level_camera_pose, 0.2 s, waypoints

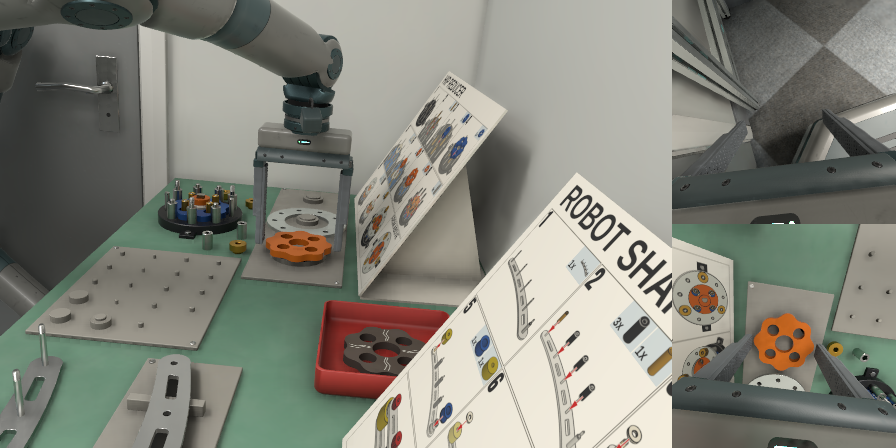R -28 336 838, 0 100 0, -100 0 5, 106. L -389 920 1063, 44 89 -12, -25 -1 -97, 128. Camera 1218, 3 35 94, 100 -8 0
R493584459500600500400500505106 L403730516544589488475499403128

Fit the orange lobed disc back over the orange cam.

R493584460500600500400500505066
